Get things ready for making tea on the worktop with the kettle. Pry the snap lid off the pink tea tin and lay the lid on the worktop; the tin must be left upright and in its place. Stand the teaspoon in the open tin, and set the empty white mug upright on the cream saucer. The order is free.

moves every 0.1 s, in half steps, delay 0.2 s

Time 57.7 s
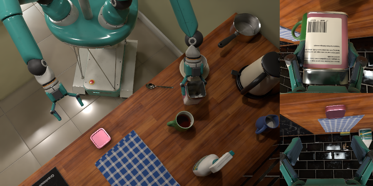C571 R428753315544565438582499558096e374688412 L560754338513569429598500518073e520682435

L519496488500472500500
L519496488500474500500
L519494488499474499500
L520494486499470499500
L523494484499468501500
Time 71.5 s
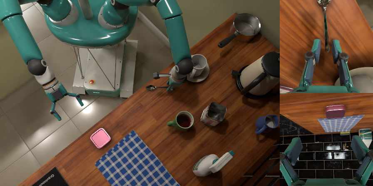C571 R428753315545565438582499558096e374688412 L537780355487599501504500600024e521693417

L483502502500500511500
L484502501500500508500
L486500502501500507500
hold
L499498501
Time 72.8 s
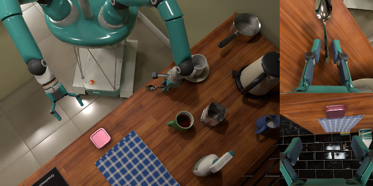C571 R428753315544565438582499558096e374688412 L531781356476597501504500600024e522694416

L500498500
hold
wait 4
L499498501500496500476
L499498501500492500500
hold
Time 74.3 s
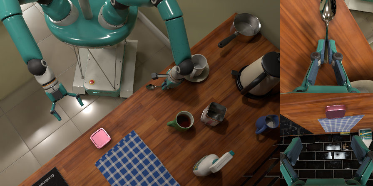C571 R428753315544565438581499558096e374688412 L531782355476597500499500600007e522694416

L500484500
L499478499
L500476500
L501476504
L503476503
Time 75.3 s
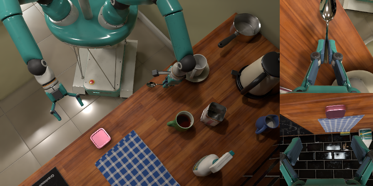C571 R428753315545565438582499558096e374688412 L532773355476597500499500600007e520691418

hold
L500496500
L500494500
L501490501
L503484503500502497500
L503476503500502494500
L501470501499504493500
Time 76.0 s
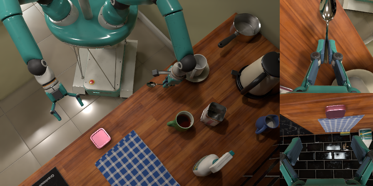C571 R428753315544565438582499558096e374688412 L532772355476597500499500600007e520691419

L503466500499504493500
L504462502500504492500
L507460499499506490500
L509458497500506489500
L511458495499506487500
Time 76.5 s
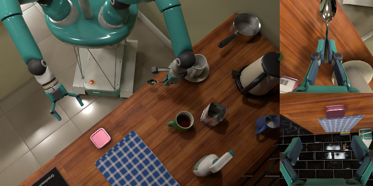C571 R428753315544565438582499558096e374688412 L533765355483598500502500600007e518688420

L511458495499508484500
L514460495499508482500
L516462493498508480500
L519464491496510479500
L522466491495510477500
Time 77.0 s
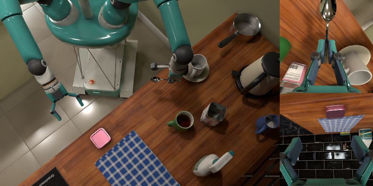C571 R428753315544565438582499558096e374688412 L536754354496600500509500600007e515686421

L523468489494510476500
L523470487494510476500
L526470484495510474500
L526470484495510474500
L526472484492510474500
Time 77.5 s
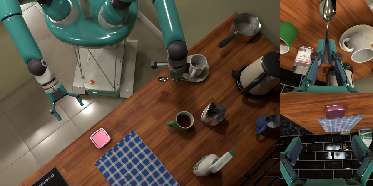C571 R428753315544565438582499558096e374688412 L542745351518598496519501598007e512684423

L526474484492510474500
L525474482492510474500
L525476482492510474500
L527478482492508474500
L530478480492508474500
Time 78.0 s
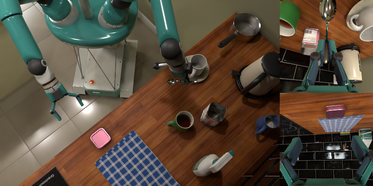C571 R428753315544565438582499558096e374688412 L549738346540591487528501596007e510682423

L533480477492508477500
L535482476492508477500
L540482473491508476500
L546484470488508476500
L551482466487508477500
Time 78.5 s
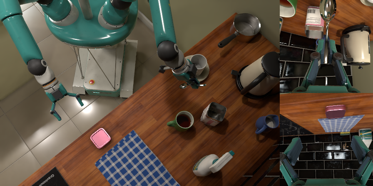C571 R428753315544565438582499558096e374688412 L558733340558578478536500593007e510682423

L552480462488510476500
L549482459488510476500
L547484459487508477500
L545486460488506478500
L541486462491506481500
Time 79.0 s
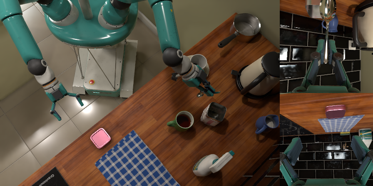C571 R428753315544565438582499558096e374688412 L571729330572561465543500590007e512685419

L536488469491504484500
L532490475492504486500
L523496481495502489500
L519502485495502491500
L516504488496500493500
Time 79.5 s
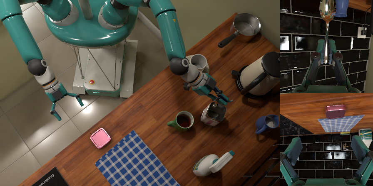C571 R428753315544565438582499558096e374688412 L582727320578545457548500588007e515691413

L513508490
L510506496497500497500
L507504499
L504500499499500499500
L503498500499500499500
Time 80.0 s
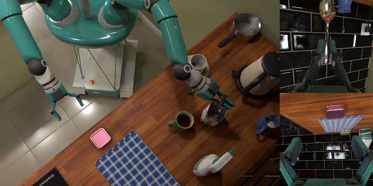C571 R428753315544565438582499558096e374688412 L586729317581539456548500588007e516695410

hold
hold
hold
L499502501
L499508501
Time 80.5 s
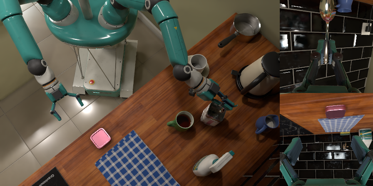C571 R428753315544565438582499558096e374688412 L586729316581538455548500588007e517696410

L500518503
L500526503
L499530501
L499530501
L498530504
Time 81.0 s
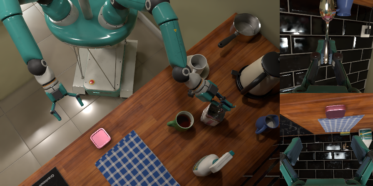C571 R428753315544565438581499558096e374688412 L586735317581538455548501588007e517696409

L498530504
L500528503
L501526501
L501520501
L499512501501500499500
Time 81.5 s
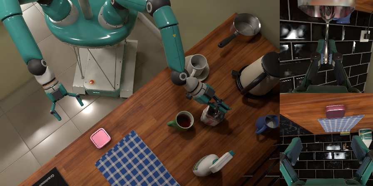C571 R428753315544565438582499558096e374688412 L586743317581538455548501588007e518698408

L499504501
hold
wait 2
L499500501
L499504499
L500506500
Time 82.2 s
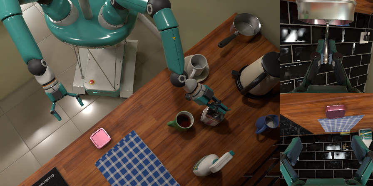C571 R428753315544565438582499558096e374688412 L586746317581538455548500588007e519699407

L501506501
L500506503
L499506501
L500506500
L500506500
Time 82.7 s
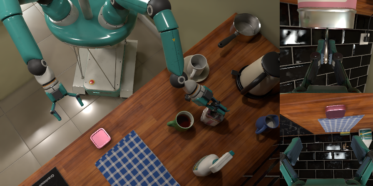C571 R428753315544565438581499558096e374688412 L586749316581538455548500588007e519701407

L500506500
L499506501
L501504501
L501504501
L500506503
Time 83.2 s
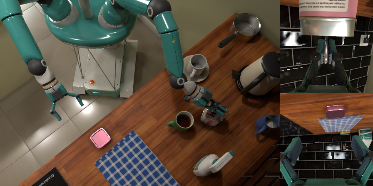C571 R428753315544565438582499558096e374688412 L586751316581538455548500588007e519701406

L500506503
L500504503
L500504503
L500504503
L501504501
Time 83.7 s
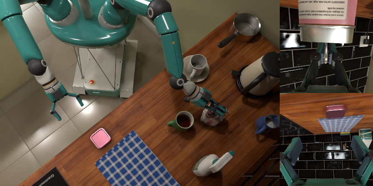C571 R428753315544565438582499558096e374688412 L586753316581538455548500588007e519702406

L501506501
L501504501
hold
L500498503
hold
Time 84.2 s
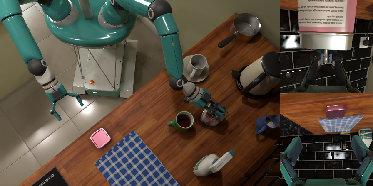C571 R428753315544565438581499558096e374688412 L586755316581538455548500588007e520703405

hold
L500496500499498499514
L500496500499498499512
L499498501500500500500
L500498503
hold
